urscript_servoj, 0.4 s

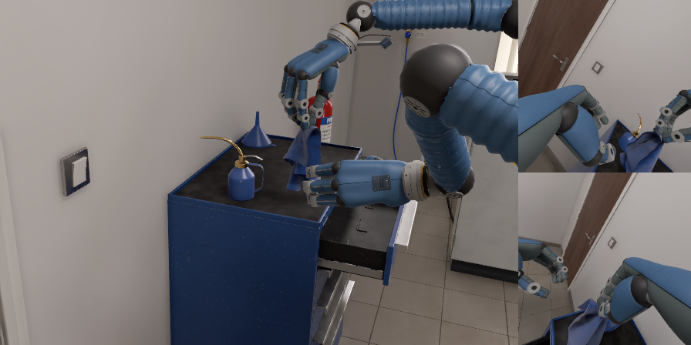R joints 134 51 44 81 -38 -50 -39, 763 -391 412, 6 6 -100, 68 73 9, 0, tips 28 64 198, 38 87 201, 7 82 199, -22 81 194. L joints 114 -12 57 107 35 86 28, 663 -245 320, 65 -66 -37, -72 -69 -1, 56, tips 27 -34 198, 37 -115 200, 7 -116 200, -22 -117 194. Torso joints 333. Camera 411 1042 840, 30 -88 -37, -94 -33 4
servoj([2.3351, 0.8888, 0.7670, 1.4077, -0.6664, -0.8691, -0.6842]) # right
rq_move(255) # right
set_thumb([0.028, 0.064, 0.198]) # right
set_index([0.038, 0.087, 0.201]) # right
set_middle([0.007, 0.082, 0.199]) # right
set_ring([-0.022, 0.081, 0.194]) # right
servoj([1.9892, -0.2120, 0.9986, 1.8722, 0.6039, 1.5024, 0.4885]) # left
rq_move(163) # left
set_thumb([0.027, -0.034, 0.198]) # left
set_index([0.037, -0.115, 0.200]) # left
set_middle([0.007, -0.116, 0.200]) # left
set_ring([-0.022, -0.117, 0.194]) # left
set_torso([0.333])

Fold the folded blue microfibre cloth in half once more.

servoj([2.3521, 0.8871, 0.7504, 1.4141, -0.6782, -0.8627, -0.6555]) # right
rq_move(254) # right
set_thumb([0.031, 0.098, 0.185]) # right
set_index([0.036, 0.065, 0.192]) # right
set_middle([0.008, 0.075, 0.195]) # right
servoj([1.9700, -0.2264, 0.9968, 1.8513, 0.5920, 1.5261, 0.5211]) # left
rq_move(162) # left
set_index([0.037, -0.116, 0.200]) # left
